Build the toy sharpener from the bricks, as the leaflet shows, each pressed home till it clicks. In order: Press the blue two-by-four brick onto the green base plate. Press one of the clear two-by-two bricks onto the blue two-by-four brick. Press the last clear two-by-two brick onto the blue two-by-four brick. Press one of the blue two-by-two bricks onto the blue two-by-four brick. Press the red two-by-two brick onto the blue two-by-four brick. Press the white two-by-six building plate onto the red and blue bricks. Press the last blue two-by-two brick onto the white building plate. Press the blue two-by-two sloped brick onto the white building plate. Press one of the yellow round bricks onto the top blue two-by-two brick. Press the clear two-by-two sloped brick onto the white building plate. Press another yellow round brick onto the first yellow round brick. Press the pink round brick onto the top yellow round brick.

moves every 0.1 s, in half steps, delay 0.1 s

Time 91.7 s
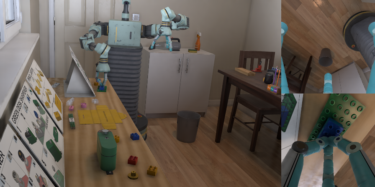C516 R444638755500600497600500509000t500494646i505503647m495504646e404576815 L546573792500600500400500492142t500582647i571459647m429459647e583530849

R495470505
R497472506t500514492i481489486m518489487
Rt500516491i479488484m520488485
hold
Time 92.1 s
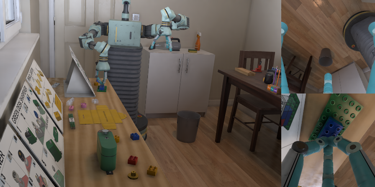C516 R444635755500600498600500508000t500494646i505503647m494503646e403574814 L546573792500600500400500492142t500582647i571459647m429459647e583530850

hold
R500496502t500516490
R500496502
R500494502t500511493i484491488m516491489
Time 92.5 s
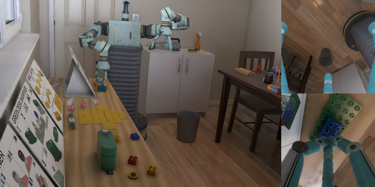C516 R444634755500600498600500509000t500493646i505503647m494503646e403573814 L546573792500600500400500492142t500582647i571459647m429459647e583530850

R498492502t500490500i505503498m495503498
R497486504t500468501i529517501m471517501
R495482503t500464501i532519501m463521501
R497478506t500469500i531518501m469518501
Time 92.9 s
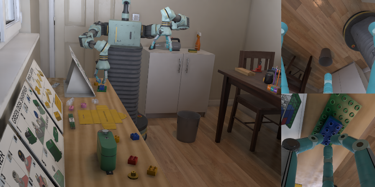C516 R443633755500600498600500509032t500473648i519511647m480511647e403573814 L546573792500600500400500492142t500582647i571459647m429459647e583530850

R497472506t500484499
R499470506e507492497
R497472504
R497476504
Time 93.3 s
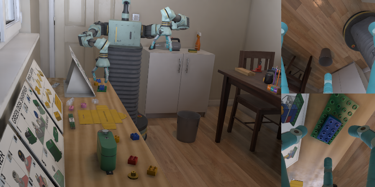C516 R443629755500600498600500509082t500451647i542524647m457525647e402571814 L546573792500600500400500492142t500582647i571459647m429459647e583530850

R497482504
hold
hold
hold
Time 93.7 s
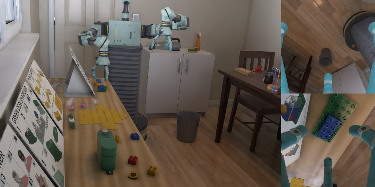C516 R443627755500600498600500509083t500450647i543524647m457525647e401570814 L546573792500600500400500492142t500582647i571459647m429459647e583530850

hold
R499482506
R498468510
R497446516
R496432522
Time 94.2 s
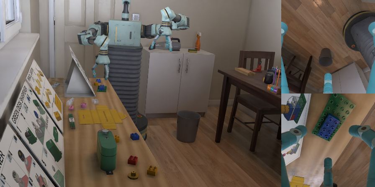C516 R443624756500600498600500509083t500450647i543524647m457525647e401568814 L546573792500600500400500492142t500582647i571459647m429459647e583530850

R497410528
R497398534
R499388536
R497388538
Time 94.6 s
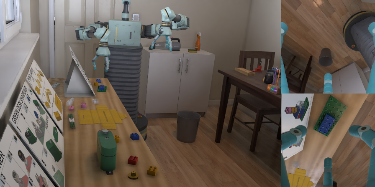C516 R443609760500600497600500509083t500450647i543524647m457525647e396561814 L546573792500600500400500492142t500582647i571459647m429459647e583530850

R493386535
R491390537
R484400542502496500500
R474414550502494500500
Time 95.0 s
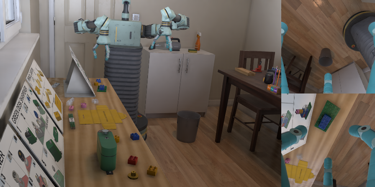C516 R442591766500600497600500509083t500450647i543524647m457525647e393549815 L546573792500600500400500492142t500582647i571459647m429459647e583530850

R459436563502492500500
R442454576502490500500
R431466584502486498500
R422472587502484498500
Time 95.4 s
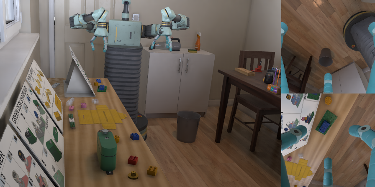C516 R435580776500600498599500514083t500450647i543524647m457525647e384541819 L546573792500600500400500492142t500582647i571459647m429459647e583530850

R418474586502484500500
R418476584502484500500e415500551
R421476582502484500500
R425476583502484500500
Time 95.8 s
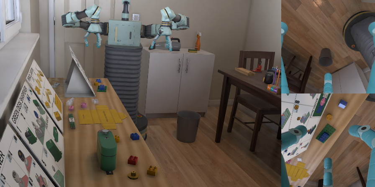C516 R421576790500600498597500523083t500450647i543524647m457525647e367540827 L545573792500600500400500492142t500582647i571459647m429459647e583530850

R427476583502484500500
R429478584502486500500
R426478587502486500500
R423478589502484500500
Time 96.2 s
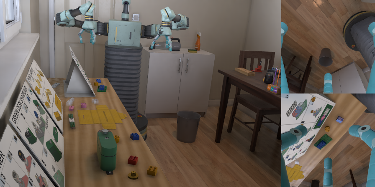C516 R409573804501600499595500531083t500450647i543524647m457525647e354539837 L545573792500600500400500492142t500582647i571459647m429459647e583530850

R422478589502484500500
R423478589502484500500
R429480580502486500500
R437482571502488500500
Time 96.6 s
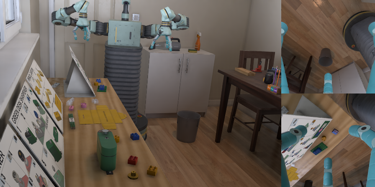C516 R395569818501600499592500540083t500450647i543524647m457525647e342539851 L545573792500600500400500492142t500582647i571459647m429459647e583530850

R450486556502490500500
R463488544
R478492528502496500500
hold
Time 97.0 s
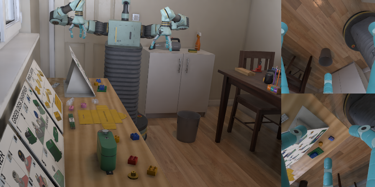C516 R387567827501600500589499545083t500450647i543524647m457525647e335539862 L545573792500600500400500492142t500582647i571459647m429459647e583530850

hold
hold
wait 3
R502498500
R504498501
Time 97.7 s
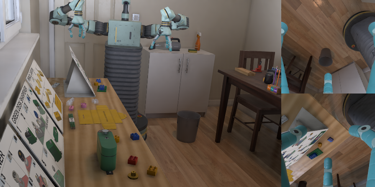C516 R386567828501600501589499545083t500450647i543524647m457525647e334539864 L545573792500600500400500492142t500582647i571459647m429459647e583530850

hold
hold
hold
hold
B501503497
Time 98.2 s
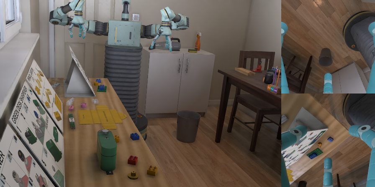C516 R386567828501600501589499545083t500450647i543524647m457525647e334539864 L545573792500600500400500492142t500582647i571459647m429459647e583530850

B504507492
B507512485
B509518480
B512523474
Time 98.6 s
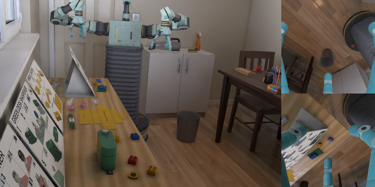C516 R387567829501600500590499543083t500450647i543524647m457525647e336539865 L545572788500600500400500495142t500582647i571459647m429459647e584530846

B515527468
B517532462
B520536457
B523540452
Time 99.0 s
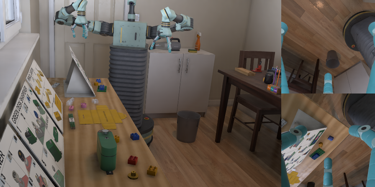C516 R392567831501600500594499533083t500450647i543524647m457525647e343539872 L544573775500600500400500505142t500582647i571459647m429459647e589530830

B525544448
B527548443
B529551439
B531554436
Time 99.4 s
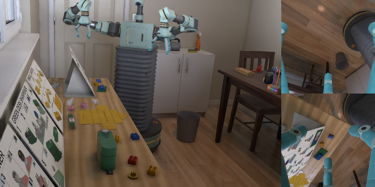C516 R399567835501600500598499518083t500450647i543524647m457525647e357539883 L540573754500600500402500521142t500582647i571459647m429459647e593530802

B533557433
B534559429
B536560427
B537562425
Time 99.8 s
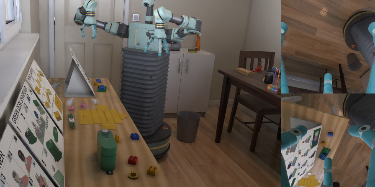C516 R408567837501600500600499497083t500450647i543524647m457525647e377539893 L531573730500600500409500541142t500582647i571459647m429459647e592530767

B537563424
B538564423
B538564423
B538564423
